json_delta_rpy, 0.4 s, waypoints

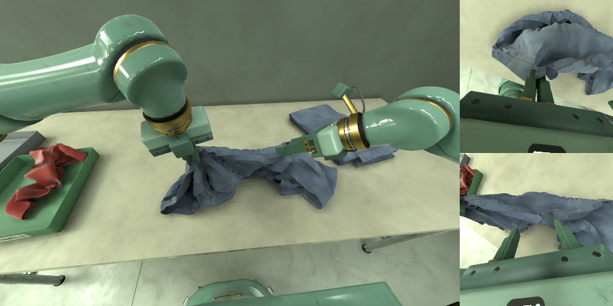R 428 -188 1024, 46 54 -70, 57 -79 -24, 66. L 401 56 1035, 14 -7 -99, 21 -97 10, 5. Base. Head -6 49. Camera 169 -8 1309, 66 -6 -75, -10 -100 0

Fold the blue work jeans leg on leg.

{"right": {"position": {"x": -1.8, "y": -0.9, "z": -6.9}, "rotation": {"roll": 1.5, "pitch": -5.2, "yaw": 5.6}}, "left": {"position": {"x": 16.1, "y": 4.2, "z": 48.4}, "rotation": {"roll": -2.2, "pitch": -1.3, "yaw": 12.0}, "grip": 0.06}, "base": {"forward": 0.2, "left": -0.1, "turn_left": 0.0}}
